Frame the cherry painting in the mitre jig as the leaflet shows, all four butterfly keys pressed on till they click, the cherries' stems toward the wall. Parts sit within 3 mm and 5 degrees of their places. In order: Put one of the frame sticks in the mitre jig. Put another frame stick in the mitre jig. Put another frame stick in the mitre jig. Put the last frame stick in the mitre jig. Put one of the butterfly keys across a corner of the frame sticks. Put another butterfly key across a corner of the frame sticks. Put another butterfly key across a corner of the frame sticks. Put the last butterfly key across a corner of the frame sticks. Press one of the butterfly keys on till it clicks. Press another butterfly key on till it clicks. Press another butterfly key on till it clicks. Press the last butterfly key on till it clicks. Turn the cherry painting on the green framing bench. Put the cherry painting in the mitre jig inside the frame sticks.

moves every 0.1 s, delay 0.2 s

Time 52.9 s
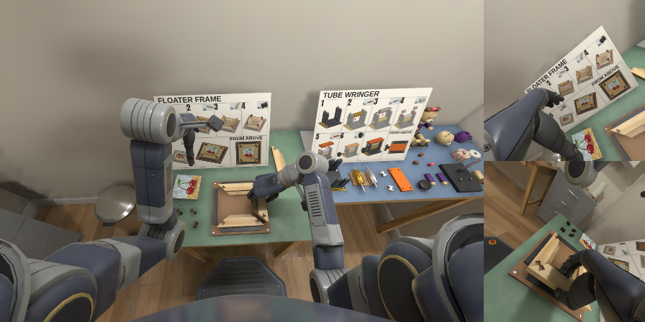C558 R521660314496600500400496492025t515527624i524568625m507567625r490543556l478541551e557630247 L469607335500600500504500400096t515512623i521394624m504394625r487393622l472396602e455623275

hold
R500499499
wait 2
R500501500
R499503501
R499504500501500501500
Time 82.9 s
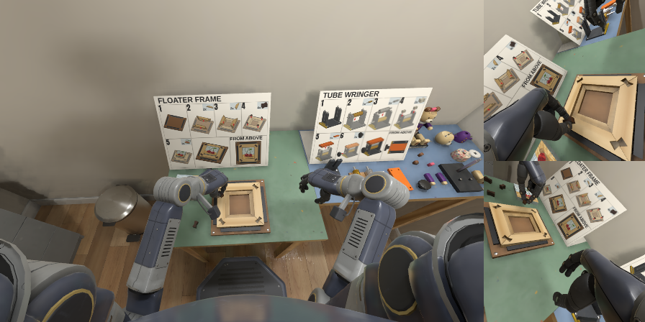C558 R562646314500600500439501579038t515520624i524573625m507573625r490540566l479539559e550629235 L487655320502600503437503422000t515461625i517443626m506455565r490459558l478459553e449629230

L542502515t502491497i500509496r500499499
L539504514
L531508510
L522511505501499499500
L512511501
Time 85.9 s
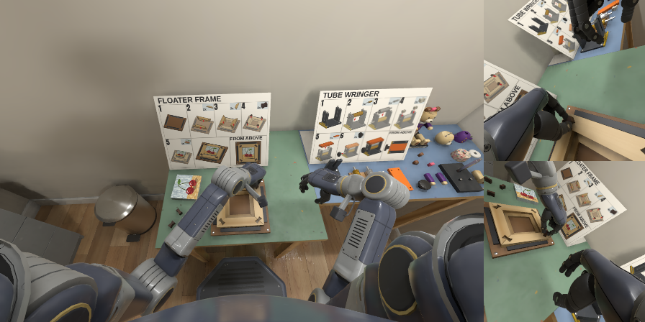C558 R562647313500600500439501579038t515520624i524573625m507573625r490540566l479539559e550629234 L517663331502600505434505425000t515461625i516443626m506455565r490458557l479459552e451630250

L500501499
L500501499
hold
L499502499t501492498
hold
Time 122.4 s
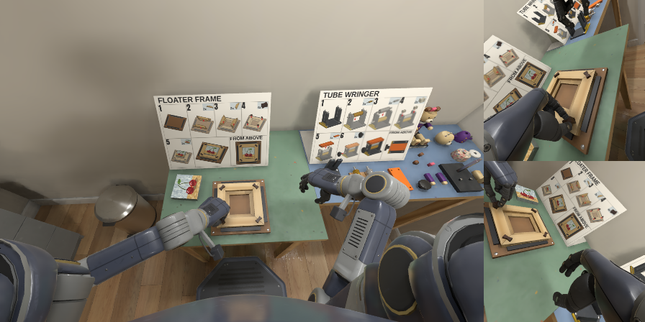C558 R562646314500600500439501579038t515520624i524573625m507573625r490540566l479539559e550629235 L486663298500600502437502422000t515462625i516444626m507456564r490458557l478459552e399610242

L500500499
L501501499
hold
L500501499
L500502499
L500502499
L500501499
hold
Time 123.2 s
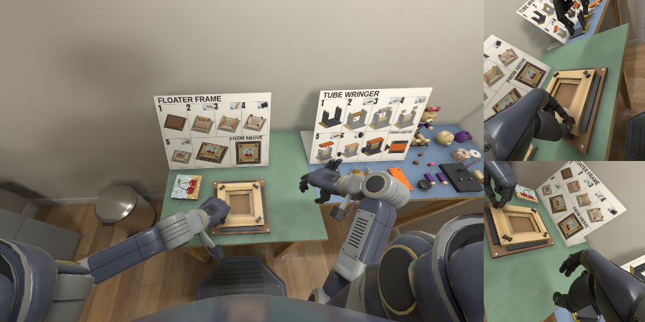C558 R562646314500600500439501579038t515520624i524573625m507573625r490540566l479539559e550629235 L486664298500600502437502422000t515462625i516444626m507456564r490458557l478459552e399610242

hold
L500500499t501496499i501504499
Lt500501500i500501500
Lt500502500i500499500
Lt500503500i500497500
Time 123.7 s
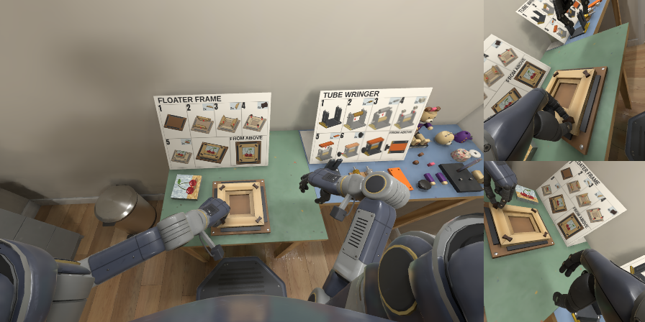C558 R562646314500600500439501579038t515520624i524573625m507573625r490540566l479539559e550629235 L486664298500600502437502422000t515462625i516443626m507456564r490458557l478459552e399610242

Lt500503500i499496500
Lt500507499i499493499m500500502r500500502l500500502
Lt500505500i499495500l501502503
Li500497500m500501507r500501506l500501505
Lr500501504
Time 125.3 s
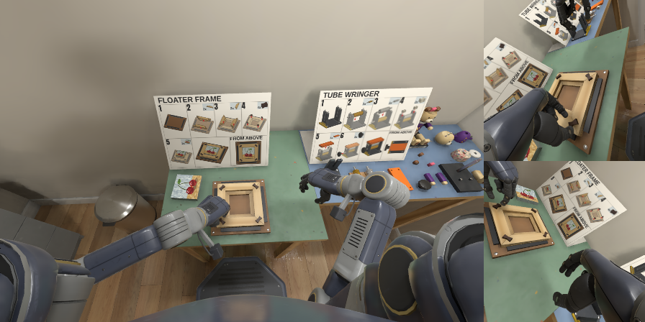C558 R562646314500600500439501579038t515520624i524573625m507573625r490540566l479539559e550629235 L486659298500600502437502422009t514470625i515436626m506456574r490460566l479461560e399609243

hold
hold
Lt505498500i500498500m500500501
Lt528486496i499475500m499498517r500501505l500501501
Lt546468484i500447491m498473545r498491535l499500514
Lt545452468i505433477m497421544r493448554l492480539
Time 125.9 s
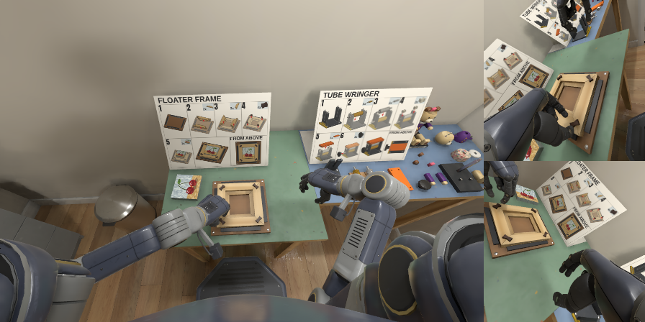C558 R562646314500600500439501579038t515520624i524573625m507573625r490540566l479539559e550629235 L486658298500600502437502422009t517469625i516435626m506457575r490460566l479461560e399609243

Lt521445457i509450476m499401515r492404531l483437537
Lt496454463i509474482m500417482r494405496l479423513
Lt489473478i507491492m501460477l486440490
Lt493491493i502500501m501490491r500481485l496478489
Lt498507506i495523518m500520514r501504504l500495496
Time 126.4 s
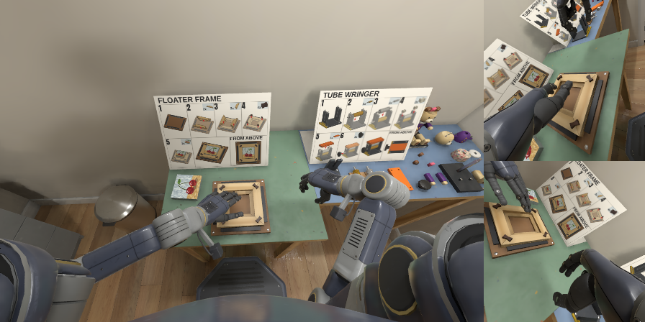C558 R562646314500600500439501579038t515520624i524573625m507573625r490540566l479539559e550629235 L486658298500600502437502422030t564402578i524362602m504354609r482365607l460395599e399609243

Lt494522513i491556527m499569520r502545521l502516509
Lt484535512i493579520m501599488r506589505l511556508
Lt471544502i498568506m502582459r507590465l518575480
Lt470539494i500540497m503540456r505556449l515557462
Lt481524493i500515497l510522462
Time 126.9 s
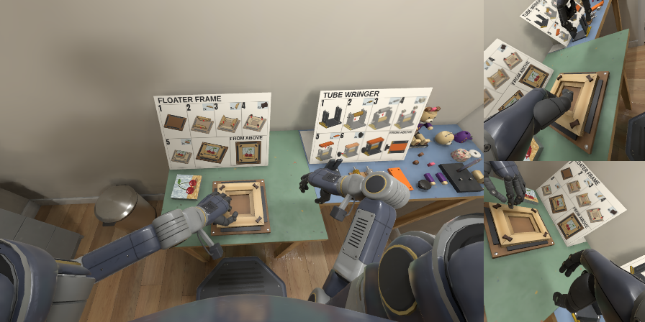C558 R562646314500600500439501579038t515520624i524573625m507573625r490540566l479539559e550629235 L486658298500600502437502422000t547423588i516425629m504436613r487426616l466421604e399609243

Lt490511496i500502499m500502493l503502482
Lt497502498i501503499m500500495r500500494l501500493
L500501499t497501498
L498505498499501500500m500500497
L497508497498501500500i500501500
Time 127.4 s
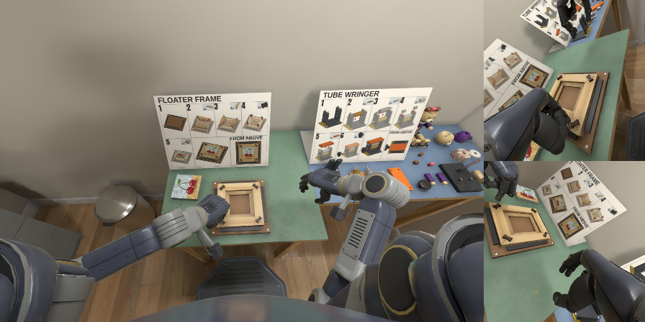C558 R562646314500600500439501579038t515520624i524573625m507573625r490540566l479539559e550629235 L486658298500600502437502422000t523455582i517451625m506457576r490460567l478461560e399609243

L498509498
L500506499499500500500
hold
hold
L500500499
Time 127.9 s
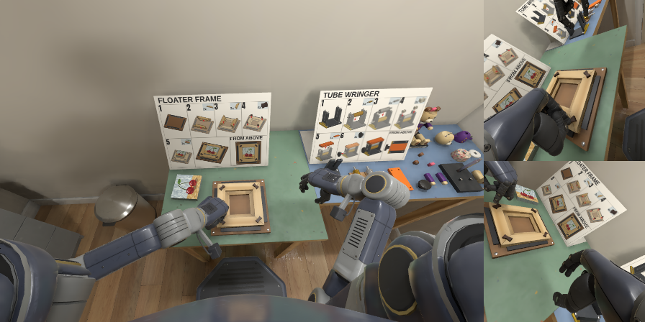C558 R562646314500600500439501579038t515520624i524573625m507573625r490540566l479539559e550629235 L486662297500600500437500423000t521455580i517452625m506457574r490460566l478461560e398609243

hold
L500502500
L501506500
L501508500
L500508499
L500509498
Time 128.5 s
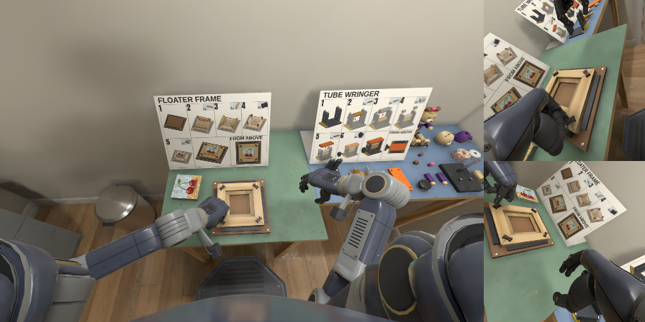C558 R562646314500600500439501579038t515520624i524573625m507573625r490540566l479539559e550629235 L486663298500600500437500423000t521455580i518453624m506457574r490460566l478461560e398609243

L499509497i499497501
Li499495502
hold
Li499494502
L499509497
hold
Li499493502
Li498492502
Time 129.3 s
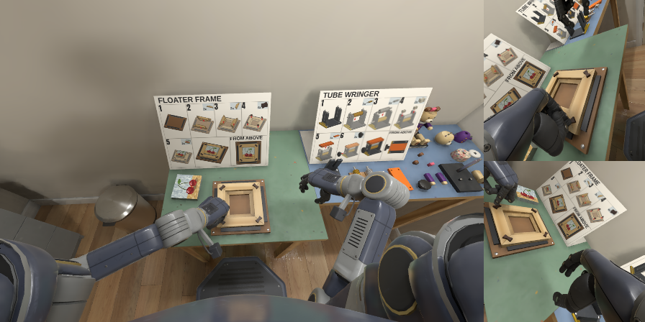C558 R562646314500600500439501579038t515520624i524573625m507573625r490540566l479539559e550629235 L486664298501600501437501423000t521456580i518456623m506457574r490460566l478461560e398609243

L498505497
L498498497i498490503
L502492498i498492502
L508487499i499493502
L518488499i500501500
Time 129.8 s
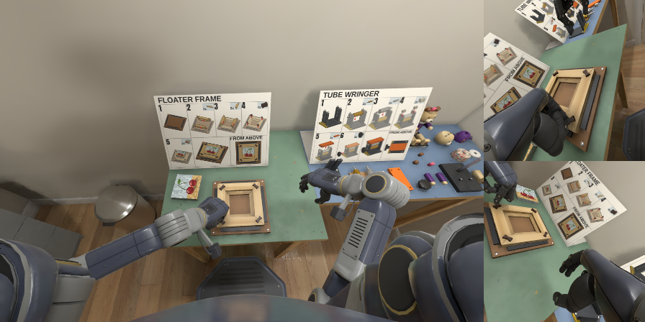C558 R562646314500600500439501579038t515520624i524573625m507573625r490540566l479539559e550629235 L486663298500600500437500423000t521456580i517451625m506457574r490460566l478461560e398609243

L529493500i500502499
L538497502
L540499503i500501500e541525510
L541501503
L541503501
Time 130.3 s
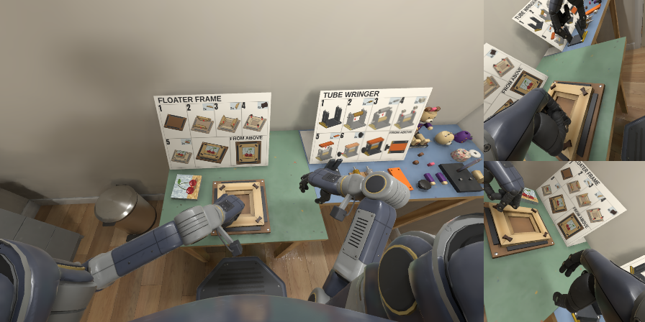C558 R562646314500600500439501579038t515520624i524573625m507573625r490540566l479539559e550629235 L500659298500600500437500423000t521456580i517454624m506457574r490460566l478461560e409618247

L534505499
L522506499
L511506500
L504503500
hold
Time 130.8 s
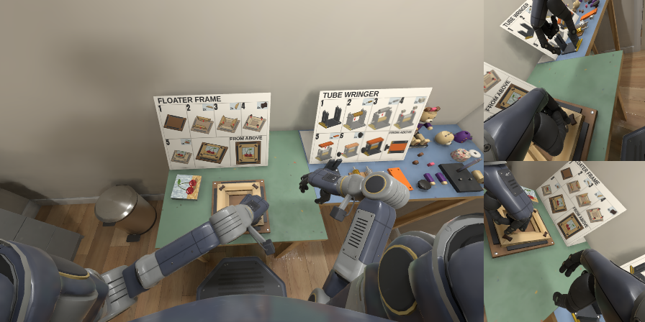C558 R562647314500600500439500579038t515520624i524573625m507573625r490540566l479539559e550629235 L517662299499600499437499423000t521455580i517452624m506457574r490460566l478461560e430628246

hold
hold
L500502499
L500505499
L500508499
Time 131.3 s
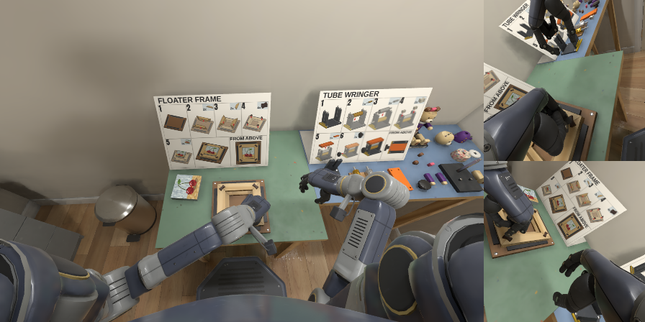C558 R562647314500600500439501579038t515520624i524573625m507573625r490540566l479539559e550629235 L518662299500600500437500423000t521455580i517452624m506457574r490460566l478461560e432628246

L500509499
L499510498
hold
hold
hold
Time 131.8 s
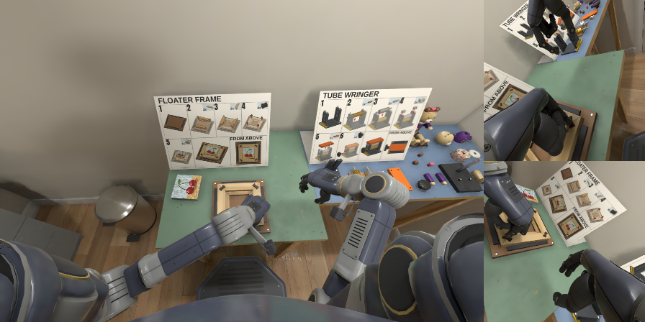C558 R562647314500600500439500579038t515520624i524573625m507573625r490540566l479539559e550629235 L518664300501600501437501423000t521455580i518455623m506457574r490460566l478461560e431628247

Li499496501
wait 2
L498502496
L498494497i499495502
L499490503
L500488510i500501500
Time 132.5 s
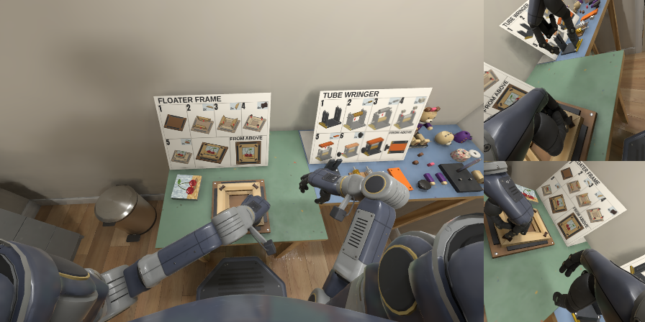C558 R562647314500600500439501579038t515520624i524573625m507573625r490540566l479539559e550629235 L518664299501600500437500423000t521455580i517453624m506457574r490460566l478461560e431628247

L499491522
L499495532
L499498537
L499500539e571497482
L498503539
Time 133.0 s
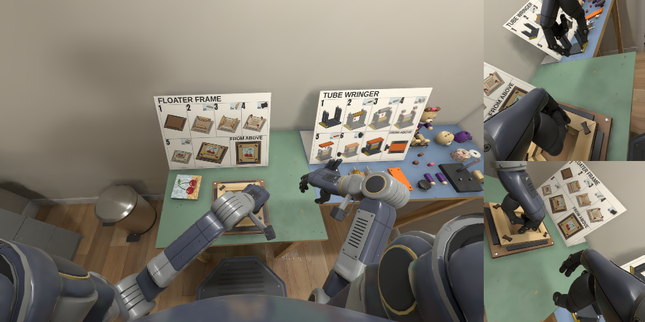C558 R562646314500600500439501579038t515520624i524573625m507573625r490540566l479539559e550629235 L518659309500600499437499423000t521455580i517452625m506457574r490460566l478461560e444630240

L497505539
L497507530
L498507518
L499504507
hold
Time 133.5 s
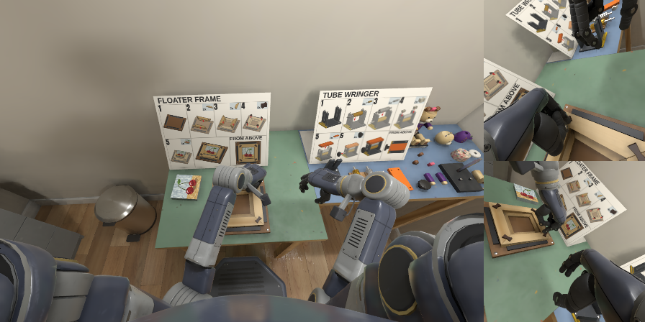C558 R562646314500600500439501579038t515520624i524573625m507573625r490540566l479539559e550629234 L517661329500600499436499423000t521455580i517452625m506457574r490460566l478461560e475626239

hold
hold
L499500500
L498503500
L498506499
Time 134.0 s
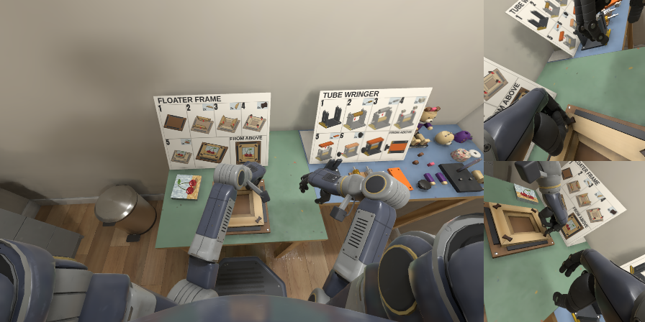C558 R562646313500600500439500579038t515520624i524573625m507573625r490540566l479539559e550629235 L517663331500600500437500423000t521455580i517452625m506457574r490460566l478461560e477626240

L499508498
L499509498
L498510498
hold
L498510497
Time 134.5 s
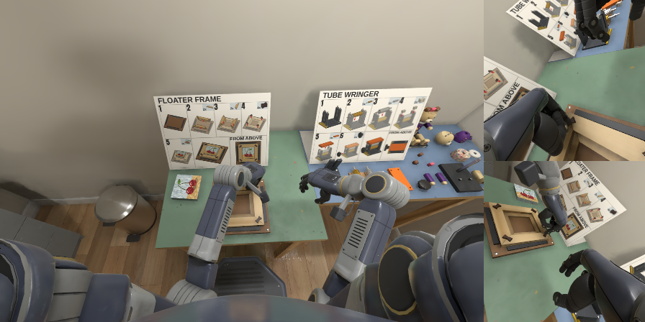C558 R562646314500600500439500579038t515520624i524573625m507573625r490540566l479539559e550629235 L517664332501600501437501423000t521455580i517454624m506457574r490460566l478461560e476626240

Li499497501
Li499496501
Li499495502
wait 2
L497503497i499495502
L496496497i499494502
L493491499
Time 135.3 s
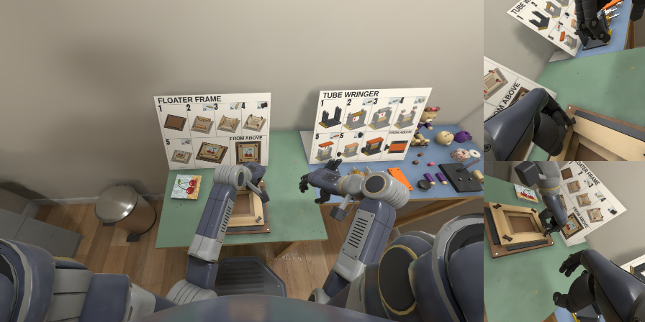C558 R562646314500600500439500579038t515520624i524573625m507573625r490540566l479539559e550629235 L517664332501600501437502422000t521456580i518454624m506457574r490460566l478461560e476626240

L488488499i500499500
L476490497i500502499
L465495495i500503499
L459498496i500503499e472508498
L457501498
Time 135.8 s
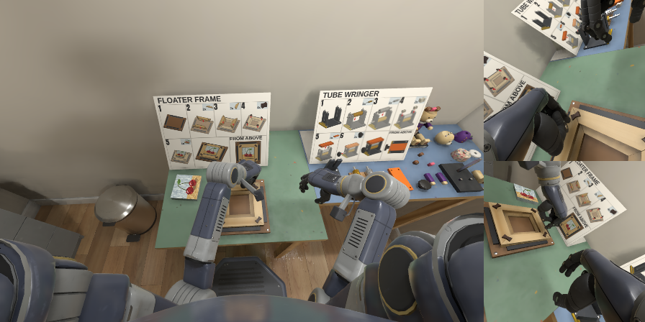C558 R562646313500600500439500579038t515520624i524573625m507573625r490540566l479539559e550629234 L510660331500600500437500423000t521455580i517450625m506457574r490460566l478461560e474626239

L457504498i500501500e479504497
L461505498
L472507498
L482508499
L492506499
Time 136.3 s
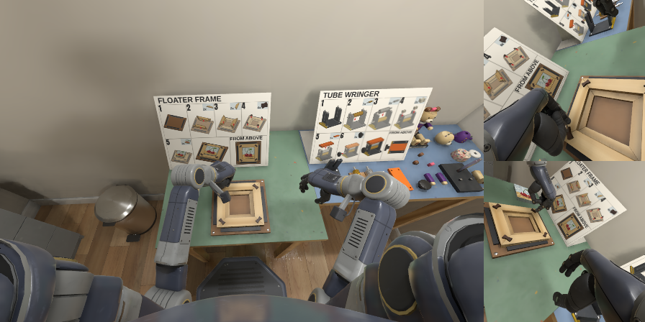C558 R562646313500600500439501579038t515520624i524573625m507573625r490540566l479539559e550629234 L488661330500600500436500423000t521455580i517452625m506457574r490460566l478461560e461630238

L498502499
hold
hold
L500501499
L500504499
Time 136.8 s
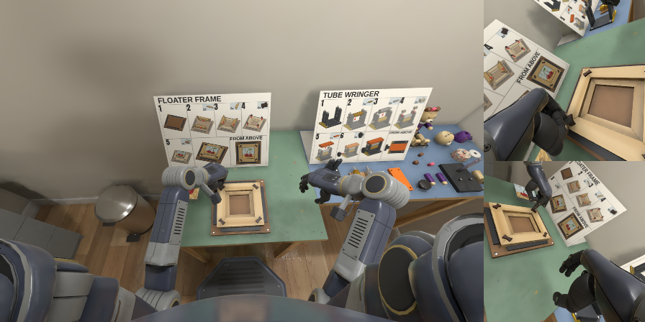C558 R562646313500600500439501579038t515520624i524573625m507573625r490540566l479539559e550629234 L484663330500600500437500423000t521455580i517452624m506457574r490460566l478461560e456630238

L500507499
L500509498i500499500
L500509498
Li500497501
Li500499500
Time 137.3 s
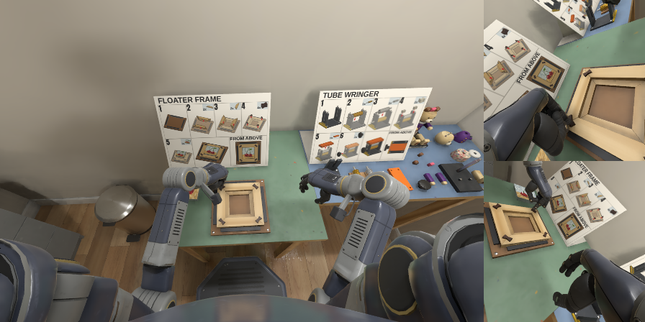C558 R562646314500600500439500579038t515520624i524573625m507573625r490540566l479539559e550629235 L484664330500600501437501423000t521455580i517454624m506457574r490460566l478461560e453630238

L499509497i500499501
hold
Li500498501
Li500498501
Li499497501
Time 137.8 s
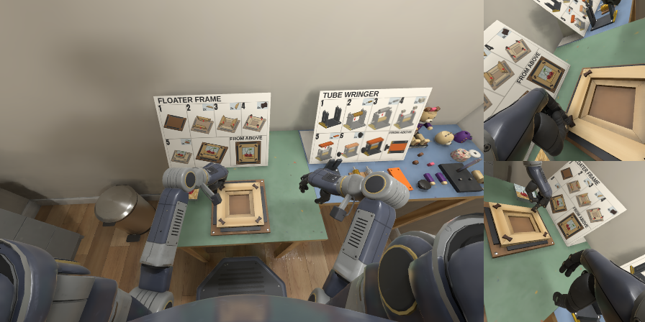C558 R562647314500600500439500579038t515520624i524573625m507573625r490540566l479539559e550629235 L484664331501600501437501422000t521455580i518454624m506457574r490460566l478461560e452630238

hold
L499505498i499495501
L500498498
L499493499
L497490500i499496501
L492489499500497500500i500498501
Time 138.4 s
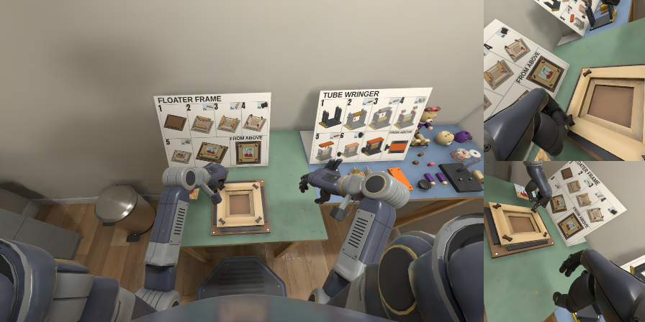C558 R562646314500600499439501579038t515520624i524573625m507573625r490540566l479539559e550629235 L484663330500600500437500423000t521456580i517453624m506457574r490460566l478461560e456630238

L484487499500492500500
L477489500500488500500i500499500e487501497
L473493501500486500500i500501500
L471496502500486500500
L470498503500485500500
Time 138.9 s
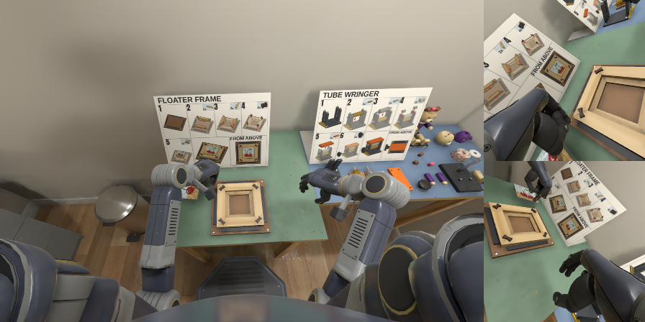C558 R562646314500600500439500579038t515520624i524573625m507573625r490540566l479539559e550629235 L476657331500600500448500415000t521455580i517452625m506457574r490460566l478461560e456630237

L469499504500485500500
L469500503500485500500
L470501502500485501500
L473501501500485501500
L478501500500487500500
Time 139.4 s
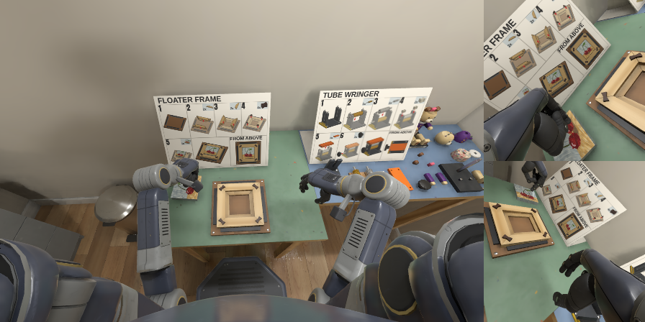C558 R562646314500600500439501579038t515520624i524573625m507573625r490540566l479539559e550629235 L459657333500600500474500403000t521455580i517452625m506457574r490460566l478461560e461629236

L486501499500490500500
L493500499500494501500
L497500499
L499500499501499500500
hold
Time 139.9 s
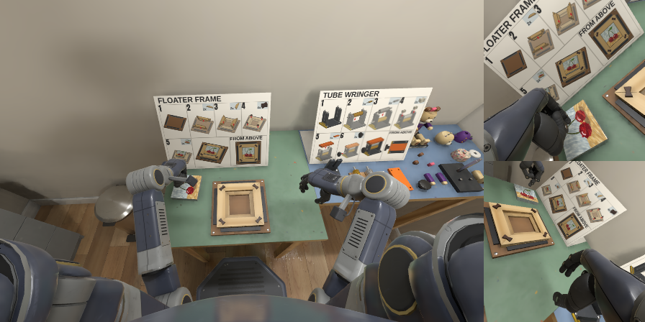C558 R562646314500600500439501579038t515520624i524573625m507573625r490540566l479539559e550629235 L450657333500600499492499400000t521455580i517452625m506457574r490460566l478461560e464629237

L500499499500500500500
hold
hold
Lt500500503i499495502m500499501
Lt498505521i498474504m500496511r500500506l500500501
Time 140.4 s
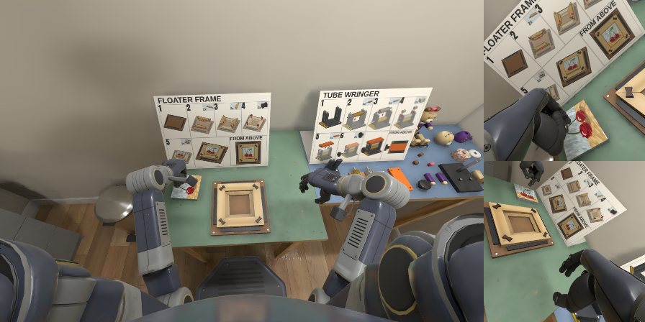C558 R562646313500600500439501579038t515520624i524573625m507573625r490540566l479539559e550629235 L450657333500600500493500400000t521455580i517452625m506457574r490460566l478461560e465629236

Lt496527539i499445498m498473534r498491529l500501514
Lt496557536i502433488m498436538r497453548l496479541
Lt496573508i505443481m499421521r494419535l491439540
Lt497554492m500442502r498426512l491415509
Lt499530484i503489492r502453491l492435485
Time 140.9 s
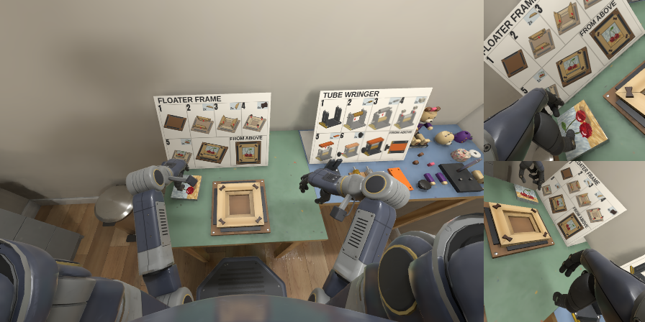C558 R562646314500600500439501579038t515520624i524573625m507573625r490540566l479539559e550629235 L450657333500600500493500400073t516492622i517393623m503416615r486437608l476455590e465629236

Lt500510491i501494494m500490495r503482492l499470479
Lt501504496m500494497r502491495l501492491
Lt500501498l502496495
L500501499t500496504i500504504m500504504r500505504l503504504
L500504499r500506505l502504505
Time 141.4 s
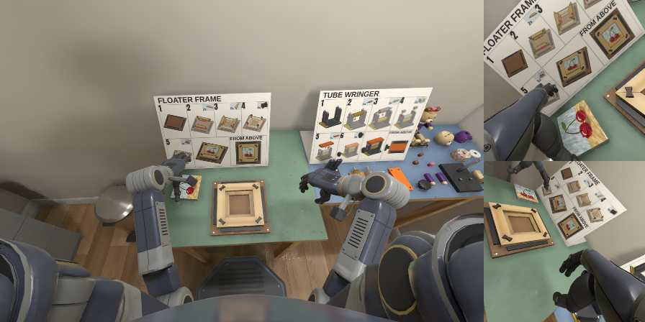C558 R562646314500600500439501579038t515520624i524573625m507573625r490540566l479539559e550629235 L450657333500600500493500400096t515536607i521371607m504370609r488370606l469377586e465629236

L499508499t500489509i500512510m500512510r500513510l502509509
L499512499t500489508i500511509m500511509r500508506l501504504e510498500
L499514499t500490506i500512508m500512508r500510507l500505505
L499515499t500494503m500506503r500505503l500505504
L500515499t500496502m500504502r500504503l500504503
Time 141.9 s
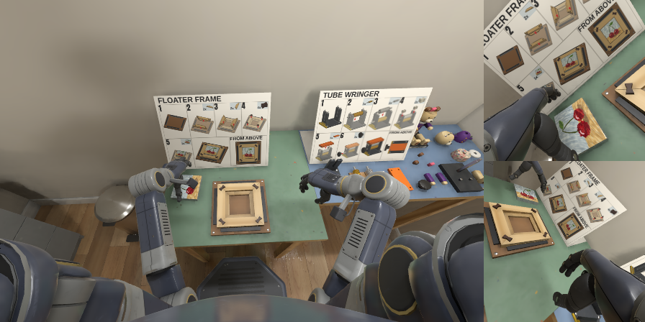C558 R562646313500600500439501579038t515520624i524573625m507573625r490540566l479539559e550629235 L450661333500600500493500400096t515525616i521382618m504382619r488382615l472386595e468628236

L500514499t500498502m500501500
L500512499t500503498i500503501m500502501
L500509499t500506497i501500500m500500501
L500505499t500500499m500499500
L500502499t500496502i500500501m500500499
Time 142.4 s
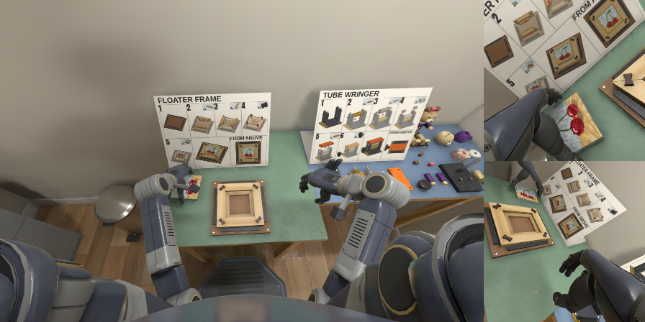C558 R562646314500600500439501579038t515520624i524573625m507573625r490540566l479539559e550629235 L450669333500600500493500400096t515521618i521389621m504388622r488387618l472390598e471627235

Lt500493503i500502501m500501500
Lt500499501i499500500
Lt500499500i500499499m500500501
L500500499i500501501r500502501l500502501
L499501500t500493502i500505502m500501500
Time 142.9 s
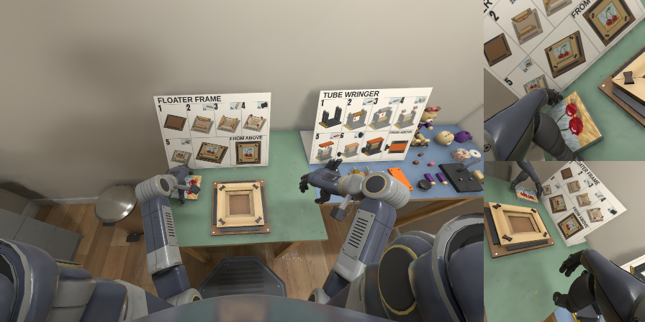C558 R562646314500600500439501579038t515520624i524573625m507573625r490540566l479539559e550629235 L450670333500600500493500400096t515518619i521389621m504388622r488387618l472390598e471627235

L499502500t500494504i500507504m500508503r500508503l500506504
Lt500492505i500512503m500512503r500513503l500510506
Lt500492503m500511502l500509506
Lt500495501i500501500m500498500r500504500l500503502
Lt500492502i500498500m500496500
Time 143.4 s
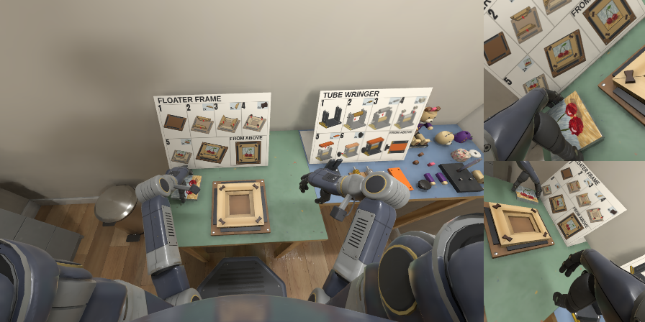C558 R562646313500600500439501579038t515520624i524573625m507573625r490540566l479539559e550629235 L450671333500600500493500400096t515512623i521397625m504397625r488397622l472398603e470627235

Lt500485504i500502502m500499501
Lt500483504i500508503m500504501r500503501
Lt499485503r500504501
Lt499482503i500513503m500506500r500506502l499500500
hold
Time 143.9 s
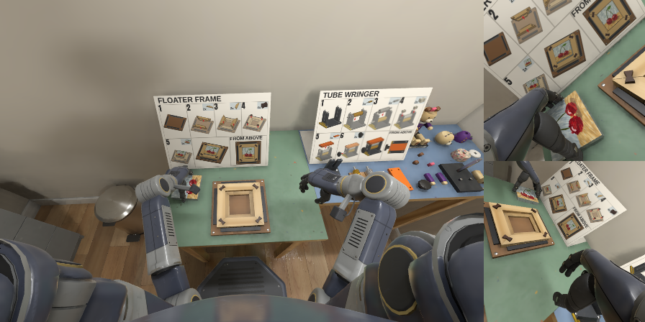C558 R562646314500600500439500579038t515520624i524573625m507573625r490540566l479539559e550629235 L450671333500600500493500400096t515509624i521395624m504395626r488396621l473401605e470627235

Lr500505501
L500500499r500503501l500499499
hold
hold
L500498499
L500495499
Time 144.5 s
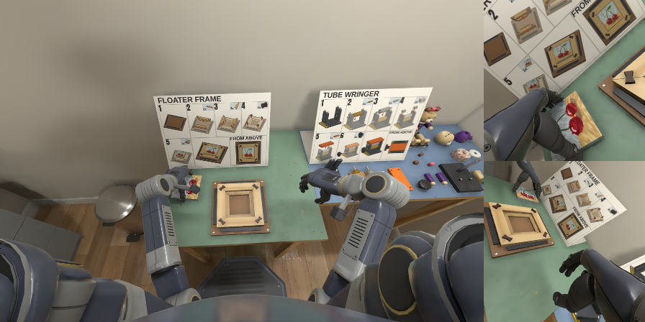C558 R562646314500600500439501579038t515520624i524573625m507573625r490540566l479539559e550629235 L450671333500600500493500400096t515510624i521397625m504397625r488397622l473405607e470627235

L500492499
L500491499
L500494499t501482503i500511502m500506500l499498499
Lt501487501m500505500l499499500e505498501
Lt501491500i500506500
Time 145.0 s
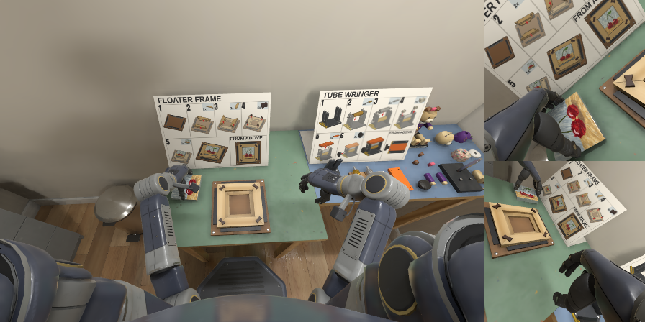C558 R562646314500600500439500579038t515520624i524573625m507573625r490540566l479539559e550629235 L450667333500600500493500400084t514499626i521402626m504400625r488400622l473405607e469628236

L499501499501500500500i500506500m500503500l500499500
Lt501492499m500503500
Ll500502501
L500502499500500500500t501497499i499504500r500499499
L500503501497500500500t500501499l500502501
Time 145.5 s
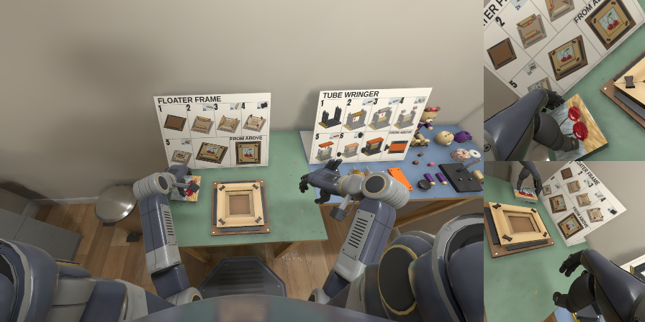C558 R562647314500600500439500579038t515520624i524573625m507573625r490540566l479539559e550629235 L450667333500600500493500400073t515492626i521406626m504404625r488400623l472406607e471627236

L500505502493500500500t500503500i500502500m500501500
L500504503493501500500t500502500i500503500m500503500l500503501
L499504501492500500500t500506500i500497500m500498500l500494498e413503506
L498504498494499501500t500507500i500495500m500496500r500499500l500492497e432498506
Lt500513499i500490499m500491500r500496500l500490495
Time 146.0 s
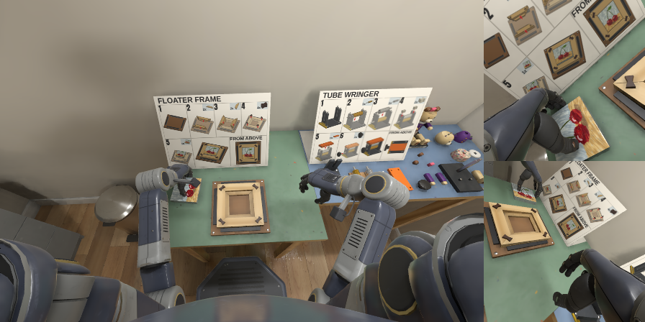C558 R562647313500600500439500579038t515520624i524573625m507573625r490540566l479539559e550629234 L450668334499600492492492401072t515494625i521408626m504406625r488399622l472409608e455630238

Lt501514498i500491499m500489500r500495500l500492496
L502499499t501512498r500495500
Li500496499
Lt500502499r500499500
hold
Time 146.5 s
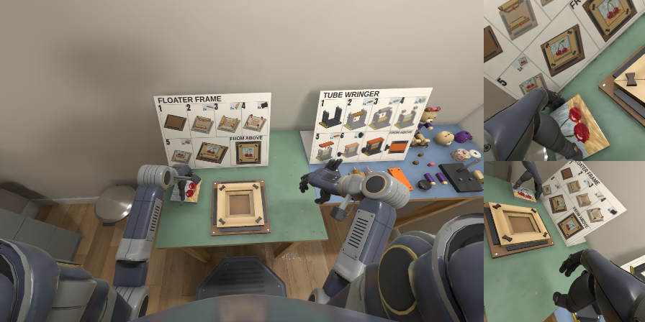C558 R562646313500600500439501579038t515520624i524573625m507573625r490540566l479539559e550629234 L450669334499599486493486401096t515511624i521396625m504395625r488394622l472398603e439629239

hold
hold
hold
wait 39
L500498500501500500500i500498499m500499499r500499500l500499499e493499501
L500491506506500500500t500509496i500490495m500491495r500492495l500493495e459490502
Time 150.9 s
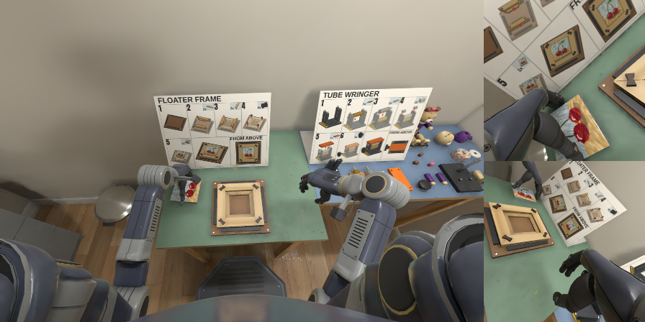C558 R562646313500600500439501579038t515520624i524573625m507573625r490540566l479539559e550629234 L450669334499599486493486401096t515513623i521395625m504394625r488393622l472396602e439629239

L500493500508500500500t500510495i500493496m500491495e424476500
L498501489507500499500i500494496r500493496e436474492
L498502487507500498500i500494496e469484485
L500499493505500498500i500494496l499497497
Li500494496
